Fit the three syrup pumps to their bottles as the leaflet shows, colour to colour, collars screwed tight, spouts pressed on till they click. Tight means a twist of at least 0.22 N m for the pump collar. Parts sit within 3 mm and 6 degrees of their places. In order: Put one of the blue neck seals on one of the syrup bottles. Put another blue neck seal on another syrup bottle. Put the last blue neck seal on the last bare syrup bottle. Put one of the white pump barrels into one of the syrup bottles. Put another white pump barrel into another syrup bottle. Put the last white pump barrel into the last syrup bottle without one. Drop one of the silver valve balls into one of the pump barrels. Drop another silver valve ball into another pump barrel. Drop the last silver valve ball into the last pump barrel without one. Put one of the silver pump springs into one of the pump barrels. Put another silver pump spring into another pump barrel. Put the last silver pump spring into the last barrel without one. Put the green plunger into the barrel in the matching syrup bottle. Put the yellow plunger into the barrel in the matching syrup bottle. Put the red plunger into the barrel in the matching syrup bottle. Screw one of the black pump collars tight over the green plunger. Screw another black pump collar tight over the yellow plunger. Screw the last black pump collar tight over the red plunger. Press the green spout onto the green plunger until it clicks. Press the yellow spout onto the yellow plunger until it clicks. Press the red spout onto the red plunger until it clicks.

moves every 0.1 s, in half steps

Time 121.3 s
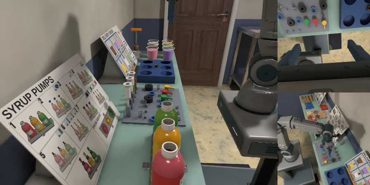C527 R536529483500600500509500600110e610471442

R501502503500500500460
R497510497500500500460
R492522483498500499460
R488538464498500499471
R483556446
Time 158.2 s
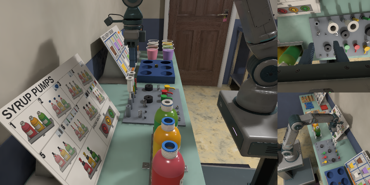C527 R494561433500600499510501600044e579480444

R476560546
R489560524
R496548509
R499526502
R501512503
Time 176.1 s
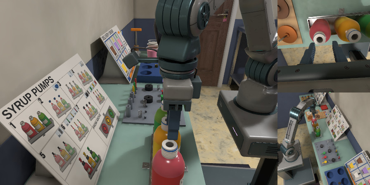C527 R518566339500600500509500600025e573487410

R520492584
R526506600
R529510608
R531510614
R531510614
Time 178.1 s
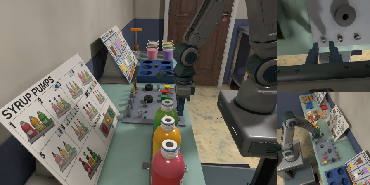C527 R540607416500600500509500600024e589475435

hold
hold
hold
hold
R500512504e482508492
R499520506
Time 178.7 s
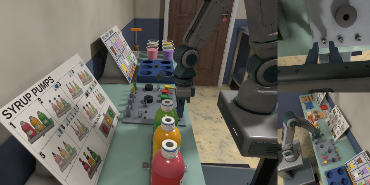C527 R540608416500600500509500600024e587476436

R499524506
R500520504500500500497
R501518503
R500516504500500500497
R500510504
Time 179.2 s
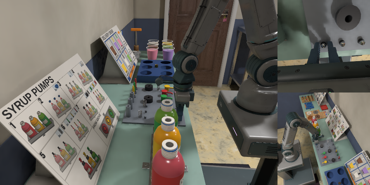C527 R540613417500600500509500600018e583478436

hold
R501502503
R501502503498500499497
hold
R500500504500500500497
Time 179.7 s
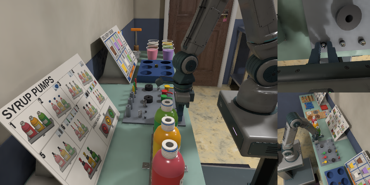C527 R540613417500600500509500600012e582478437

hold
R500502504500500500497
hold
hold
hold
R499484502
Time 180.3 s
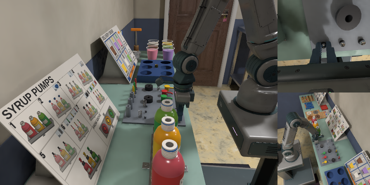C527 R540613417499600500509500600011e582478436

R499464502
R498436499
R495414496
R488398483
R484394473
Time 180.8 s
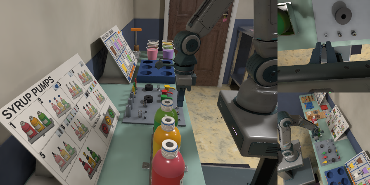C527 R539593414499600500509500600011e598473435

R476396460499500497500
R473402450
R466410440
R462418430
R459426426
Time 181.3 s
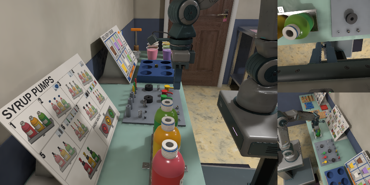C527 R531569398500600500509500600011e605471432

R459432426
R463448432
R467468443
R475502458
R483532475
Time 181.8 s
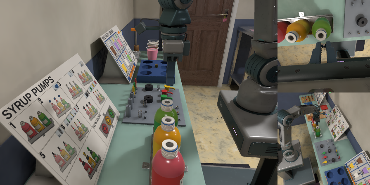C527 R523560383500600500509500600011e597473430

R492546490
R498542499
R501526503
hold
hold
hold
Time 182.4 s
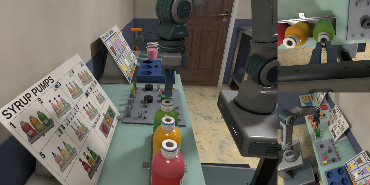C527 R522567382500600500509500600011e592475429

R500510504
R501518503
R501524503
R501524503
R500522504
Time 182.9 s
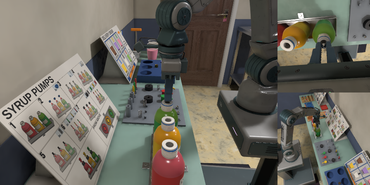C527 R522572382500600500509500600011e591475429

R500516504500500500509
R500508504
hold
R500502504
hold
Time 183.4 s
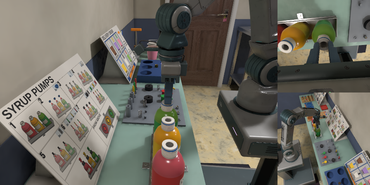C527 R522573382500600500509500600020e590475429

hold
hold
hold
hold
R500486504
R502472505
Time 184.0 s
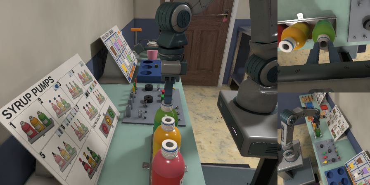C527 R522571382500600500509500600020e590475429

R507464514
R510474527500500500504
R517496545
R523522559
R529542575
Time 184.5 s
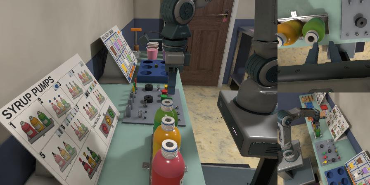C527 R525569390500600500509500600024e597473431

R534554584
R536558589
R538558590
R537558592
R537560592
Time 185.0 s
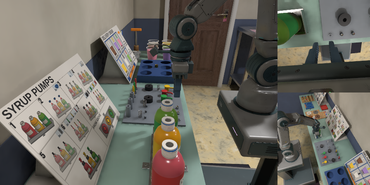C527 R535584413500600500509500600024e603472434

R535566587
R531572576
R522578557
R514578537
R507566519
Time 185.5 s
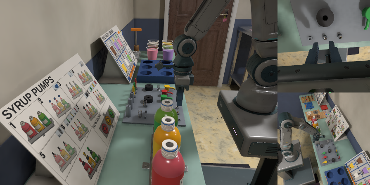C527 R541603427500600500509500600024e595474438

R503546508
R501524503
hold
hold
hold
R500510504
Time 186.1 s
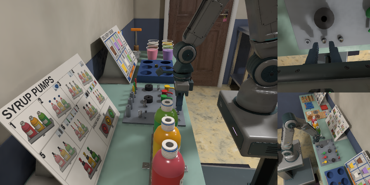C527 R541607427500600500509500600024e590475439

R500520504
R500524504
R500520504500500500497
R500518504
R500516504500500500497
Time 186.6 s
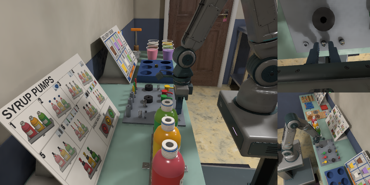C527 R542612428500600500509500600021e585477440

hold
R501504503498500499497
hold
R498502504500500500497
hold
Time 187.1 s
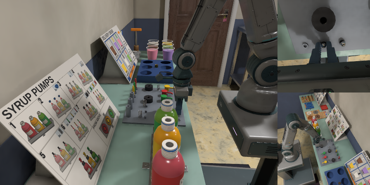C527 R542613428500600500509500600013e584478440

R500500504500500500497
R500500504
hold
R499502502500500500497
hold
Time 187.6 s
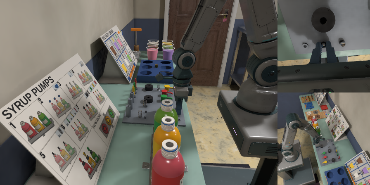C527 R541613428500600500509500600011e584478440

hold
hold
R500484504
R501462503
R499434497
R496414489
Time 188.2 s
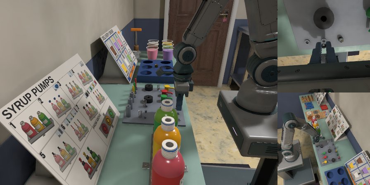C527 R541606427500600500509500600011e591475439

R489400475
R486398458498500499500
R481406441
R477418426
R472432412
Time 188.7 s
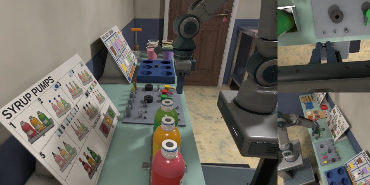C527 R537581415500600500510500600011e608471434

R469444404
R469452400
R467456399
R467456399
R467456399
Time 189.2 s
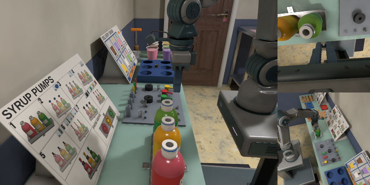C527 R529567389500600500510500600011e601472431

R467456399e421524470
R469458400e415528465
R471468410
R475482420
R480512442
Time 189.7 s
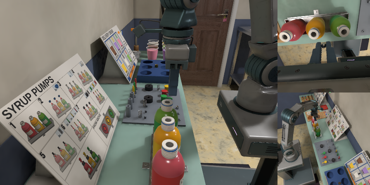C527 R522558364500600500510500600011e587477425

R486540463
R494550484
R499544497
R500526504
hold
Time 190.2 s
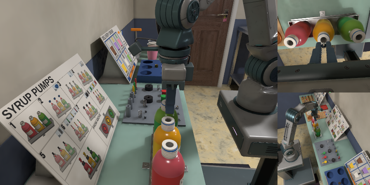C527 R520567358500600500510500600011e581480422

hold
hold
hold
R501510503
R501520503
R500524504
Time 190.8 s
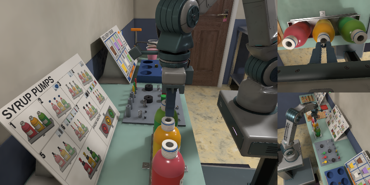C527 R520569358500600500510500600011e580480422

R498522504
R501520503
R501518503500500500509
hold
hold
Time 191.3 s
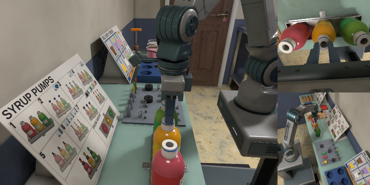C527 R520573358500600500510500600020e579481421

hold
hold
hold
R500486504
R500466504
R503444512
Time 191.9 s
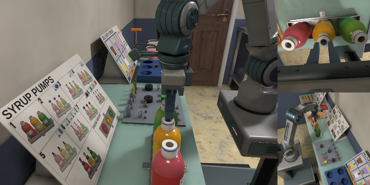C527 R520569359500600500510500600020e580480421

R507434523499500497504
R509444542
R514466560500500500500
R520498580
R525522593
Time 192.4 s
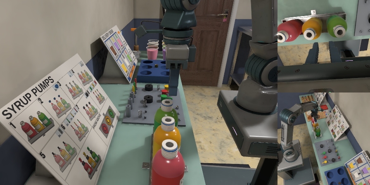C527 R524560372500600500510500600024e590475427

R527542603
R527550603
R527552603
R528552601
R527552603
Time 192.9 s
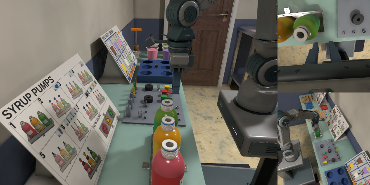C527 R531572397500600500510500600024e602472432

R527550603
R527550603
R527552603
R528552601
R528554601
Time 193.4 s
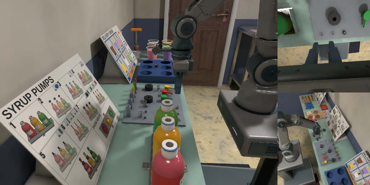C527 R538585422500600500510500600024e605471435

R526558596
R523566588
R517574567
R513578543
R508566521
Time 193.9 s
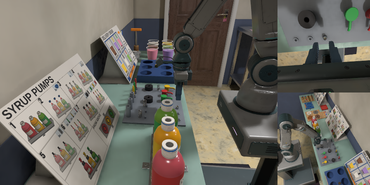C527 R542601438500600499510500600024e596473441

R502546510
R500524504
hold
hold
hold
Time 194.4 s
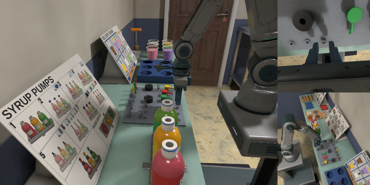C527 R542607439500600500510500600024e590475443

R501510503
R501520503
R501524503
R500522504500500500497
R500520504
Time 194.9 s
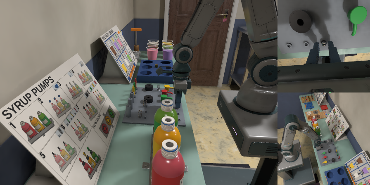C527 R543611439500600500510500600021e587477444

R500516504500500500497
R501510503
hold
hold
R500502504500500500497
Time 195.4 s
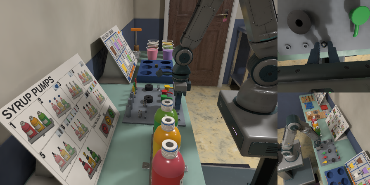C527 R543613439500600500510500600015e585478444

hold
R500502504500500500497
hold
R499502502498500499497
hold
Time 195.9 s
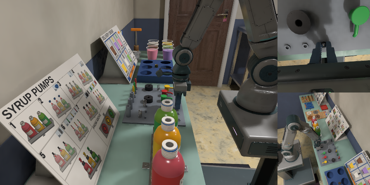C527 R543613439500600500510500600011e585478445

hold
hold
R500484504
R499464502
R498436499
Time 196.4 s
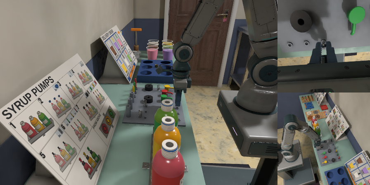C527 R543608439500600500510500600011e588476444

R497416492
R494400480
R492398465
R487404448
R485412433
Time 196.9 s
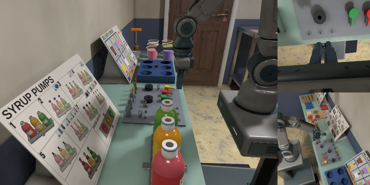C527 R540583429500600500510500600011e608471436

R481426418
R477442408
R474458400
R474468395
R475474392
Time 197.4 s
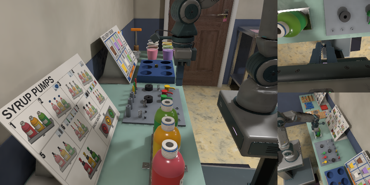C527 R534570404500600500510500600011e610470433

R475476392
R475478392
R473478393
R473478393e411526472
R474476393
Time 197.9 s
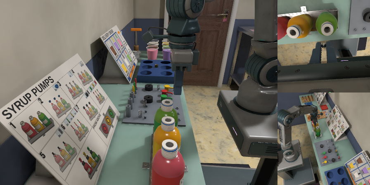C527 R527563376500600500510499600011e596473429

R474476393
R475478392
R474478393
R474480395
R477488403
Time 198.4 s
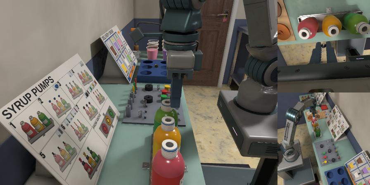C527 R521557348500600500510500600011e580481419

R480502414
R485526438
R489548462
R494554484
R500544496
